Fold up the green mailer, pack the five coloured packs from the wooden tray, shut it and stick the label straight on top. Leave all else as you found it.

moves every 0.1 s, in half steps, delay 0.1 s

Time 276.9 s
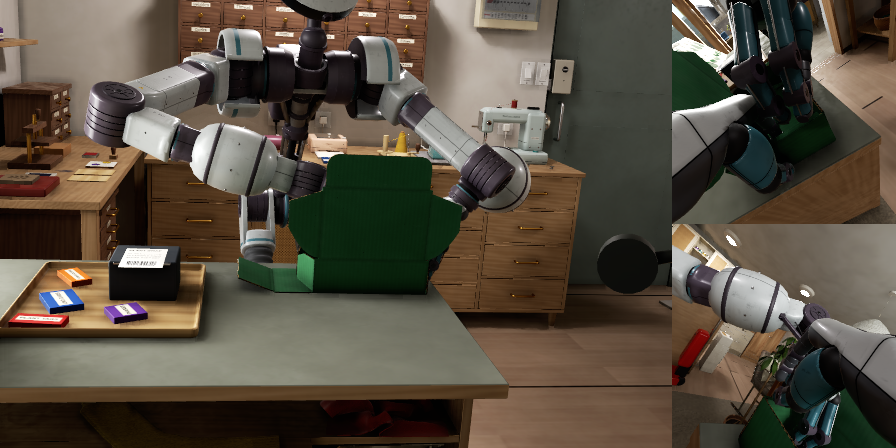C514 R549599648566570474565429475015t521535655i530570655m506570654e384550666 L552620630499600500599501510013t521458651i530424654m505424654e610589732

R493490504t499478500e496480499
Rt500520500e498482498 Lt500503501i500498500
R498496502t501534498 Lt500502501i500498501
Rt501532497 Lt500502501
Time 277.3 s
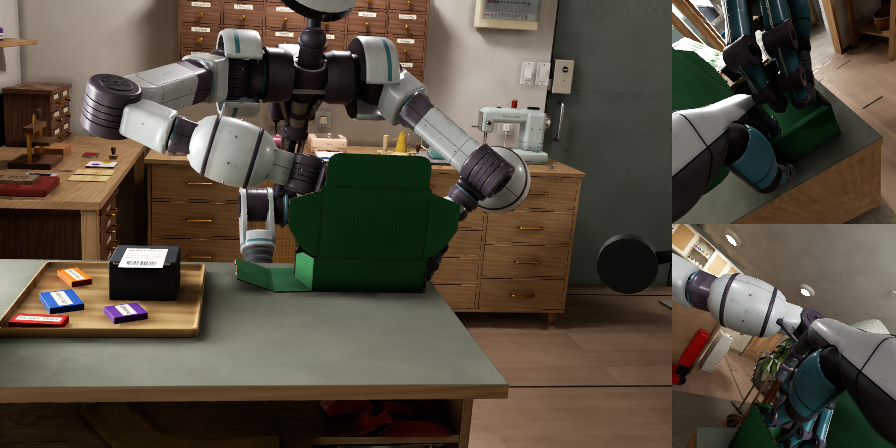C514 R548597648566571474566429474030t520519656i530570655m506570654e384547666 L552620630500600500599500510017t521460652i530423654m505422654e610589732

Rt501519497 Lt500502501
hold
hold
R500502500
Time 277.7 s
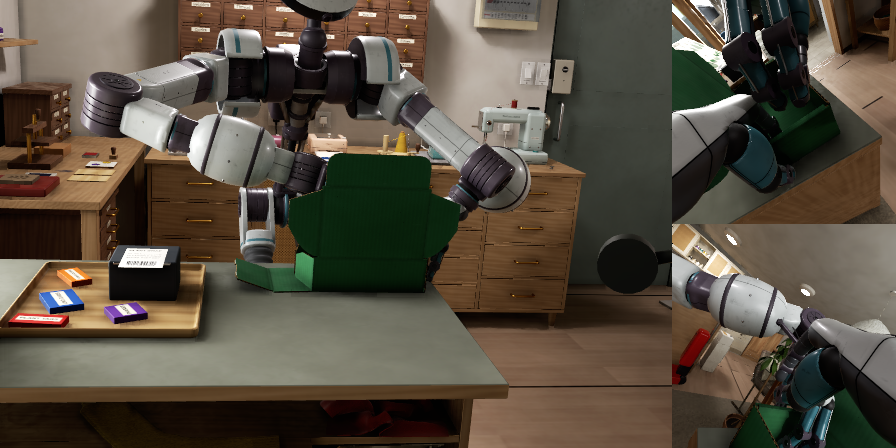C514 R548597649566571474566429474005t521545653i530570655m506570654e384547666 L552620630500600500599500510020t521462653i530422655m505422654e610589732

L500504502
hold
R500502500 L500502500i500499500
hold
